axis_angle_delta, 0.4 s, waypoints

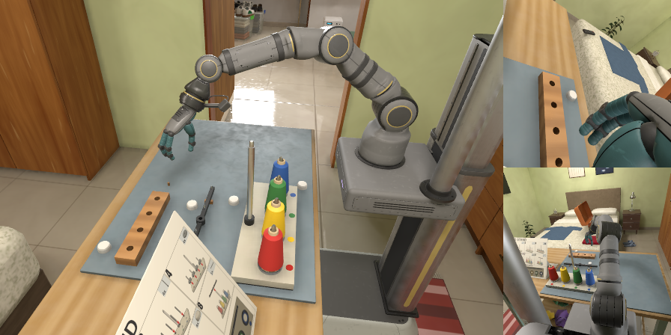R 618 205 190, -1 -1 -100, 69 72 -1, 43, tips 13 11 105, 18 67 105, 3 67 105. Base. Camera 373 889 662, 7 -80 -59, -99 -11 3

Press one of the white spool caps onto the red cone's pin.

position: 0.0 0.2 -12.8; rotation: 0.04 -0.02 1.00 21.5; gripper: 4.3; thumb: 0.0 0.0 0.0; index: 0.0 0.0 0.0; middle: 0.0 0.0 0.0
base: 0.0 0.0 0.0
